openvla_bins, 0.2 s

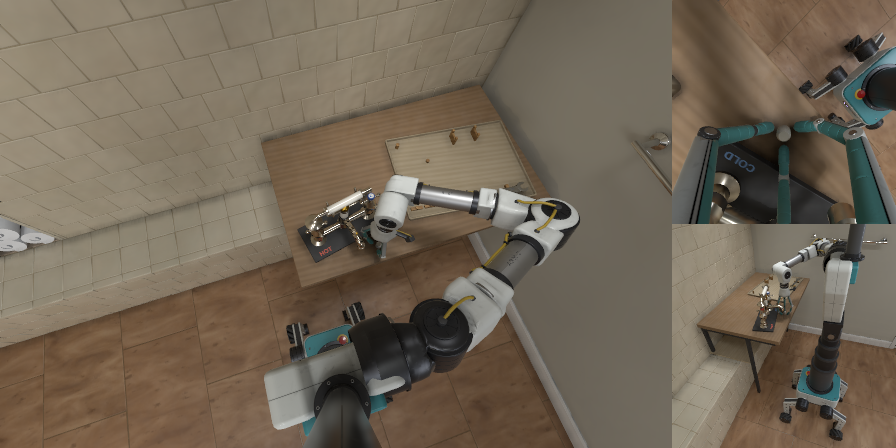R 147 72 1090, 1 36 93, -82 53 -20, 34, tips 0 -23 200, 20 11 199, -20 12 200. Base. Camera 1816, 0 -36 -93

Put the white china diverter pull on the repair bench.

128 125 119 128 128 128 51 128 128 128 129 128 128 127 129 128 128 128 128
